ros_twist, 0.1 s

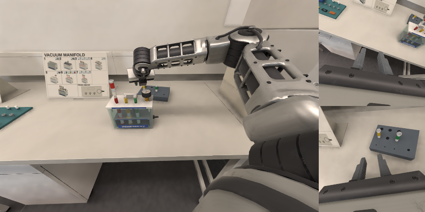R 592 -269 165, 69 -22 -69, -30 -95 1, 30. L 373 255 259, 71 -34 -62, -43 -90 0, 32. Base. Head -35 36. Camera 111 -51 392, 66 -47 -59, -58 -82 0

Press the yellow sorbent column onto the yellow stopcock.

right_twist: {linear: {x: 0.156, y: -0.134, z: -0.118}, angular: {x: 0.03, y: 0.03, z: 0.06}}
right_gripper: {position: 0.030}
left_twist: {linear: {x: 0.000, y: 0.000, z: 0.000}, angular: {x: 0.00, y: 0.00, z: 0.00}}
left_gripper: {position: 0.032}
cmd_vel: {linear: {x: 0.000, y: 0.000}, angular: {z: 0.00}}
head: {pan: 0.00, tilt: 0.00}
